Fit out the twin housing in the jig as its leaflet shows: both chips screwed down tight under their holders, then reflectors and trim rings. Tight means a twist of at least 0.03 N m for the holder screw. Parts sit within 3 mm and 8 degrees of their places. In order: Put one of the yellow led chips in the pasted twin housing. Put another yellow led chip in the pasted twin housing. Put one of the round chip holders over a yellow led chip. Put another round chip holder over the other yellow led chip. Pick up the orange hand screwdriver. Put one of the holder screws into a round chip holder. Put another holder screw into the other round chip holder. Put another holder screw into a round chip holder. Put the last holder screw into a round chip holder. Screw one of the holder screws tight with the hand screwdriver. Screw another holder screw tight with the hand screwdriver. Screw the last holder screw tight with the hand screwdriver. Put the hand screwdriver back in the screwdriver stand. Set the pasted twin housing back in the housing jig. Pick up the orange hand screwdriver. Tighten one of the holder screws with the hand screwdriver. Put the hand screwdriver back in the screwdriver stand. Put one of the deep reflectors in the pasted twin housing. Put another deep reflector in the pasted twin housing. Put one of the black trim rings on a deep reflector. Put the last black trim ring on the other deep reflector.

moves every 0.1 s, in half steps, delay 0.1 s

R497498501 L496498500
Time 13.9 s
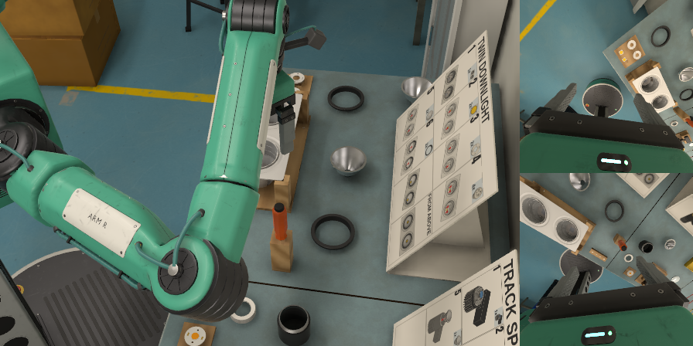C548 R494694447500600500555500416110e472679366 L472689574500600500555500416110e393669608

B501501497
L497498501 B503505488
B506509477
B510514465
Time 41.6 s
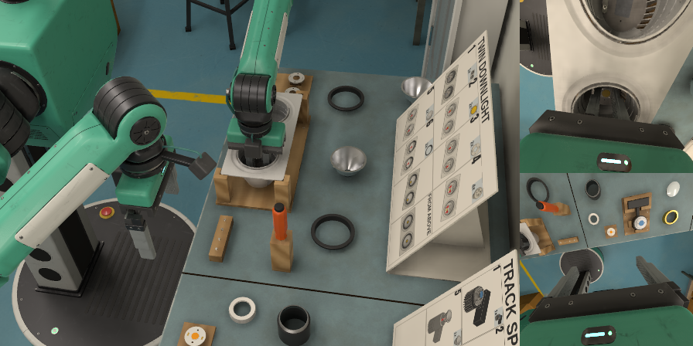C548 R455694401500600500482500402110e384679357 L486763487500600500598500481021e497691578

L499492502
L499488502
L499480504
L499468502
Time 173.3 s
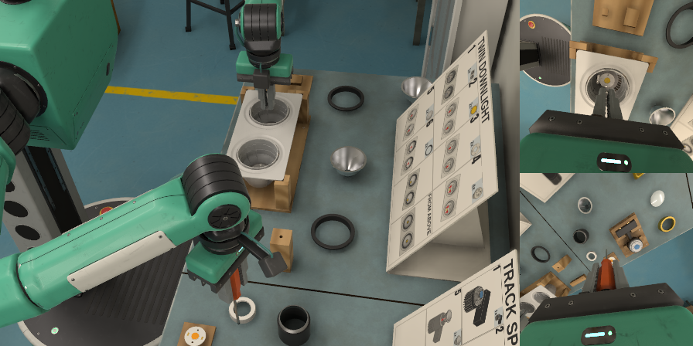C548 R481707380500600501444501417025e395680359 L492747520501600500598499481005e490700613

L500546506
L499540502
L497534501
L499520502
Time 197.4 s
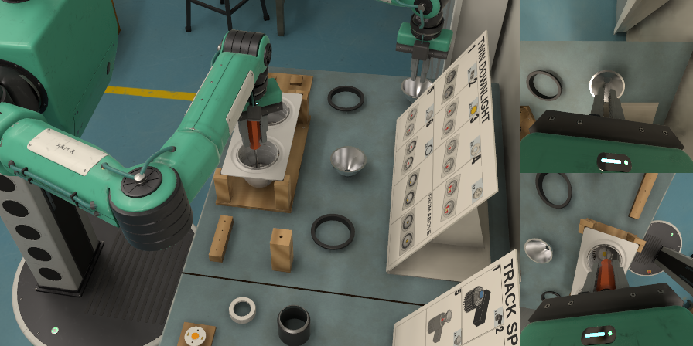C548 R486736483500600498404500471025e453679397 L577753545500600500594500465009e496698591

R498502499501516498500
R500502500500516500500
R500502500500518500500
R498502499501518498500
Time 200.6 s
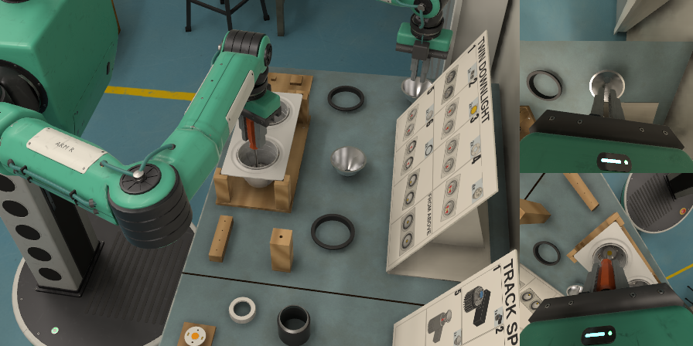C548 R485736483499600498423500563025e453678397 L577753545500600500594500465009e496698591

R498502499501516498500
R501502498500516500500
R500502500500518500500
R499502497501518498500
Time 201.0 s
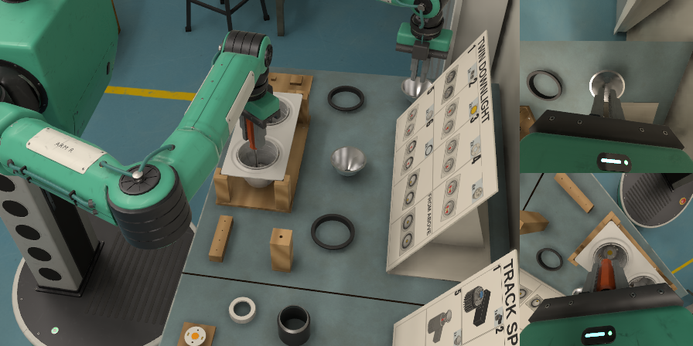C548 R485736483499600499431500572025e453678397 L577753545500600500594500465009e496698591

R498502499499516497500
R501502498500516500500
R500502500498518499500
R500502500498518499500
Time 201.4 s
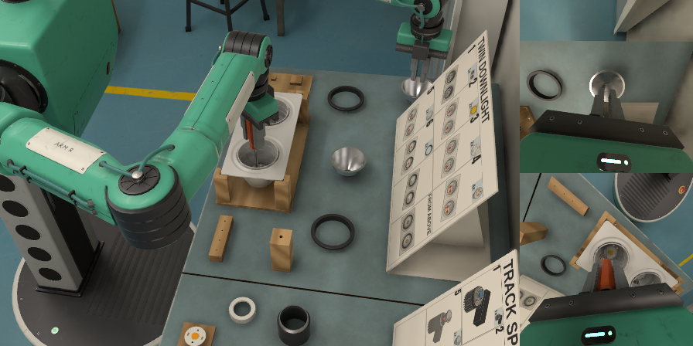C548 R485736483499600500440499580025e453678397 L577753545500600500594500465009e496698591

R498502499499516497500
R499502497501516498500
R499502497501518498500
R501502498500518500500
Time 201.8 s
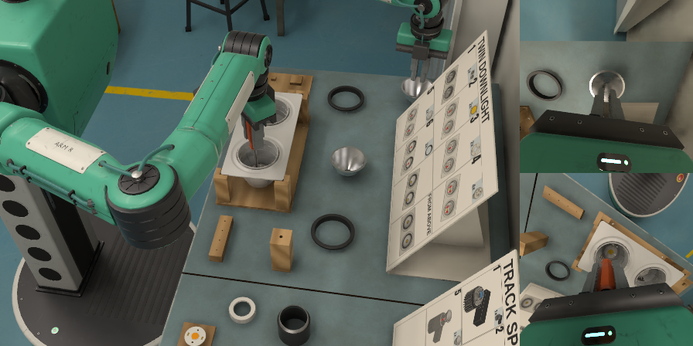C548 R485736483499600500450500587025e453678397 L577753545500600500594500465009e496698591

R500502500498516499500
R500502500498516499500
R498502499499516497500
R499502497501518498500
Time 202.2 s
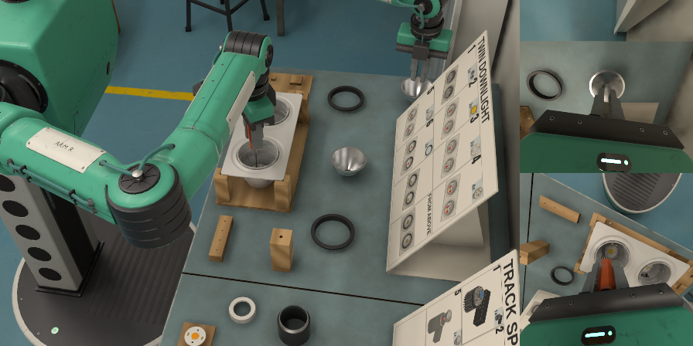C548 R485736483498600500461500592025e453677397 L577753545500600500594500465009e496698591

R499502497501518498500
R500502500498518499500
R500502500498516499500
R500502500498516499500
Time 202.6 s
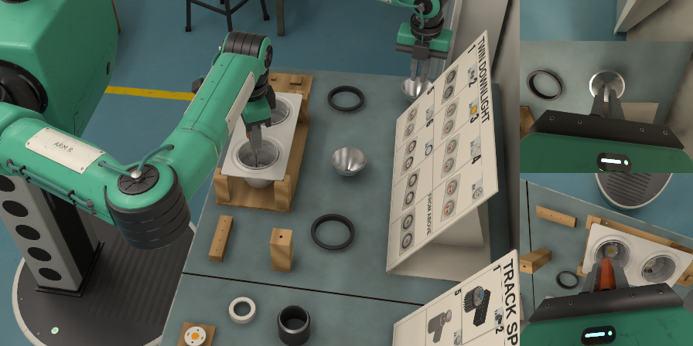C548 R485736483499600500473500596025e453677397 L577753545500600500594500465009e496698591

R499502497501516498500
R499502497501518498500
R498502499499518497500
R500502500498516499500
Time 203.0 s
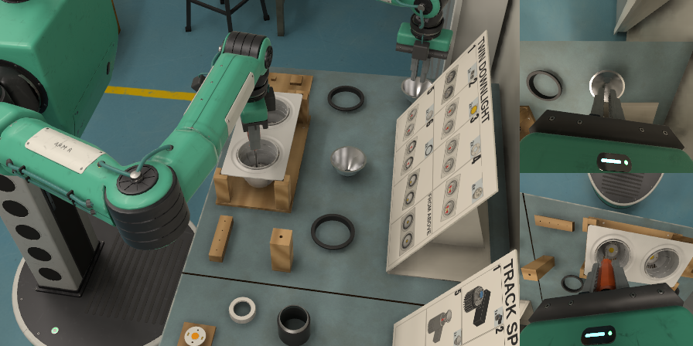C548 R485736483499600501485499599025e452677396 L577753545500600500594500465009e496698591

R500502500498516499500
R501502498500518500500
R498502499499518497500
R498502499499516497500
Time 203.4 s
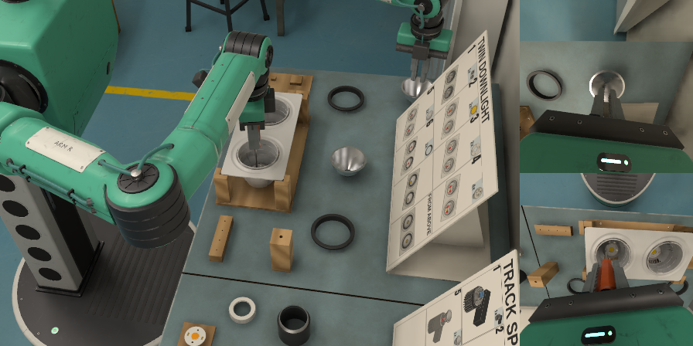C548 R485736483498600500497499600025e453677397 L577753545500600500594500465009e496698591

R500502500498516499500
R501502498500518500500
R501502498500518500500
R498502499499516497500
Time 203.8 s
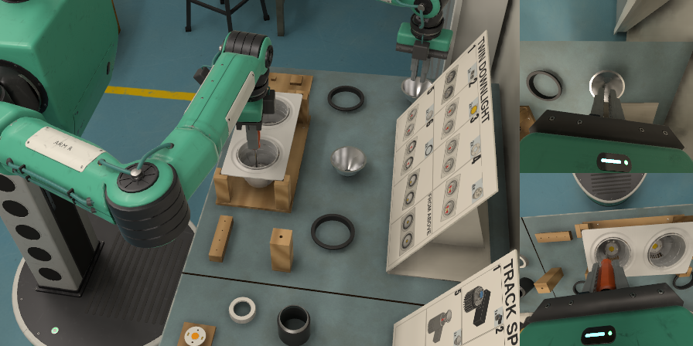C548 R485736483499600501509500600025e453677397 L577753545500600500594500465009e496698591

R498502499499516497500
R500502500498518499500
R501502498500518500500
R501502498500516500500
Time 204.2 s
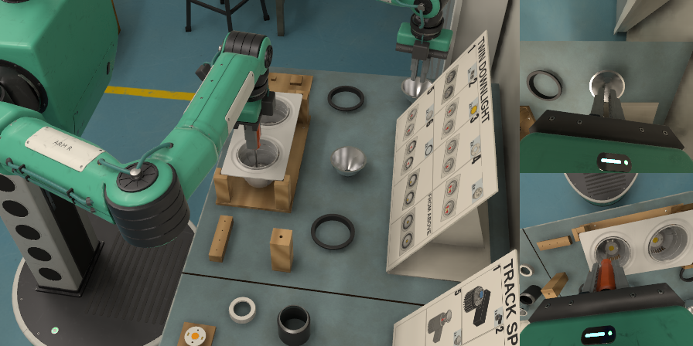C548 R485736484499600500522500598025e453677397 L577753545500600500594500465009e496698591

R498502499499516497500
R498502499499516497500
R500502500498518499500
R501502498500518500500
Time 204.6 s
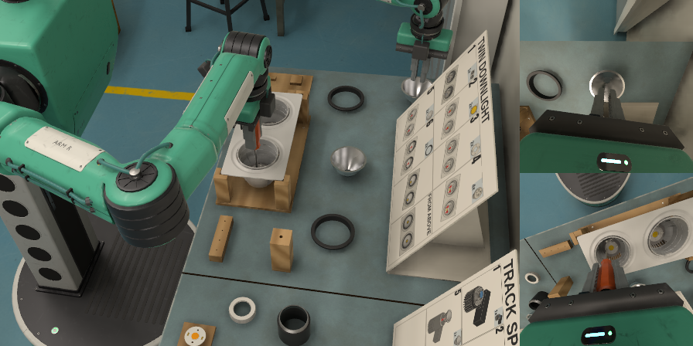C548 R485736484499600501533500594025e452676396 L577753545500600500594500465009e496698591

R501502498500516500500
R498502499499516497500
R498502499499516497500
R498502499499518497500
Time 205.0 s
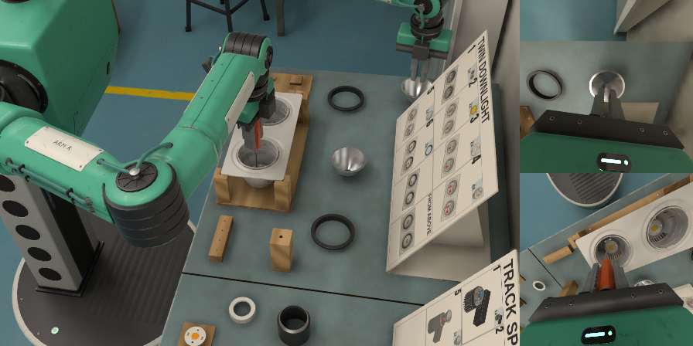C548 R485736484499600501544500590025e452676396 L577753545500600500594500465009e496698591

R501502498500518500500
R501500498500516500500
R500502500498516499500
R498502499499516497500
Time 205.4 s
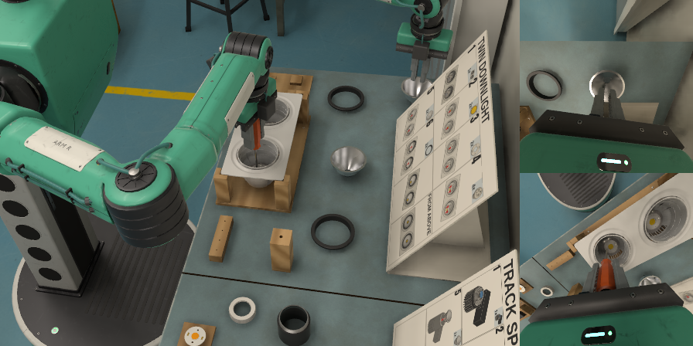C548 R485736484499600501555500584025e452676396 L577753545500600500594500465009e496698591

R498502499499518497500
R501500498500518500500
R499502497500516500500
R500502500498512499500
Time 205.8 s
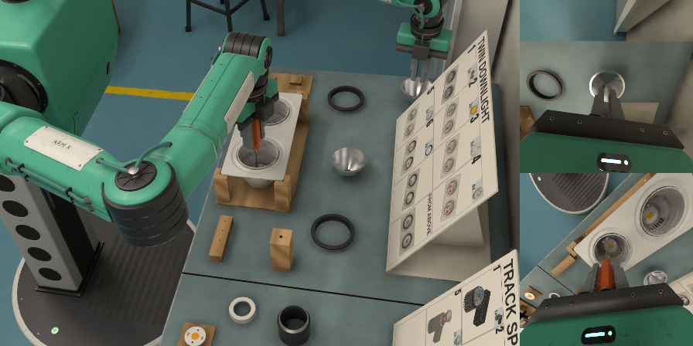C548 R485736484499600501565500576025e452676396 L577753545500600500594500465009e496698591

hold
hold
hold
R498498499500500500500
R498496499
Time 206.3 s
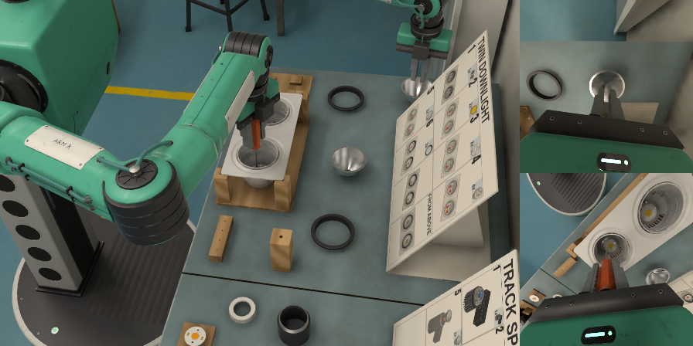C548 R485736484499600501568500574025e453675397 L577753545500600500594500465009e496698591

R498494499
R497492501
R497492501
hold
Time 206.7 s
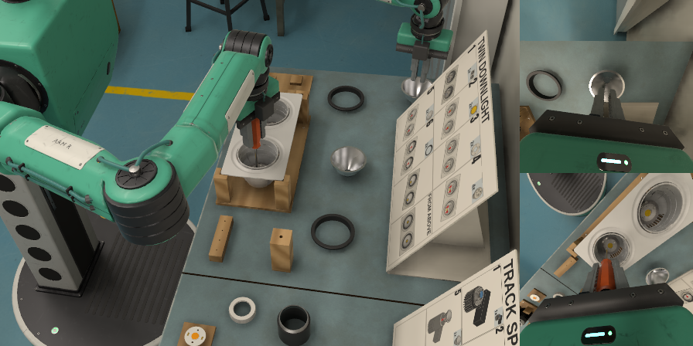C548 R485736484499600501568500574025e452675397 L577753545500600500594500465009e496698591

R497496497503500499500
hold
R498498499500494500500
R498498499500464500500
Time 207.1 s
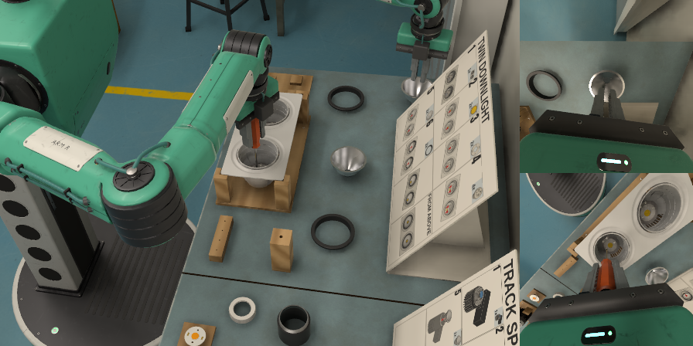C548 R485735483499600502567499574025e452675396 L577753545500600500594500465009e496698591

R497498501500432500500
R498500499500416500500
R497500501498412499500
R497498501498410499500
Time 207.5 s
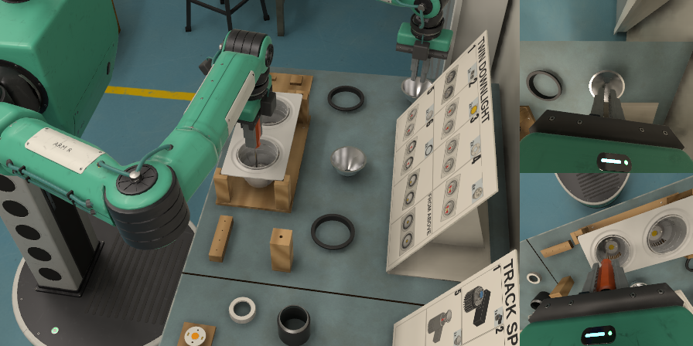C548 R485735483498600501525500597025e452677396 L577753545500600500594500465009e496698591

R498498499500410500500e503506503
R500498500500412500500
R500498500500412500500
R497498501500412500500
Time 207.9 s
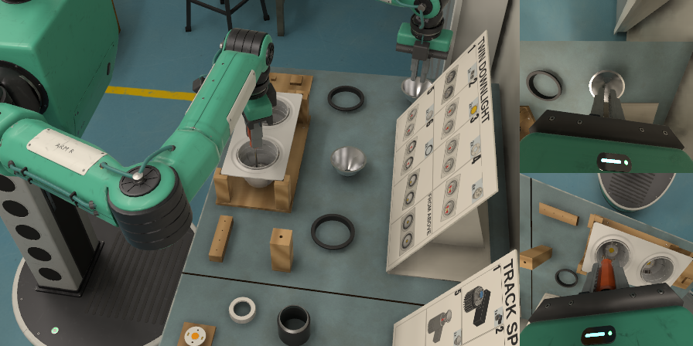C548 R486735483498600499460500592025e453678397 L577753545500600500594500465009e496698591

R498498499500412500500
R498498499500410500500
R498498499500412500500e502506501
R496498499500410500500
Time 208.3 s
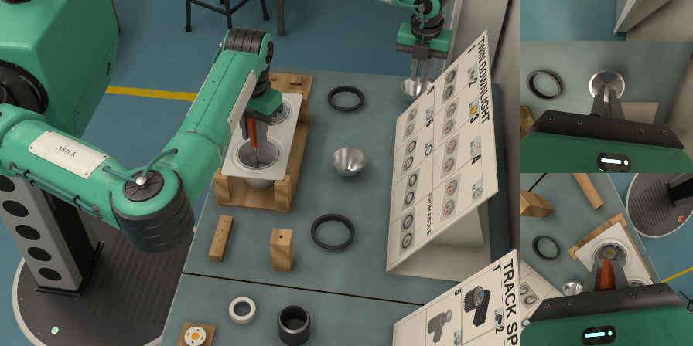C548 R486735483499600498412500548025e454681397 L577753545500600500594500465009e496698591

R498498499500412500500
R498500499500412500500
R498498499500418500500
R497498501500446500500
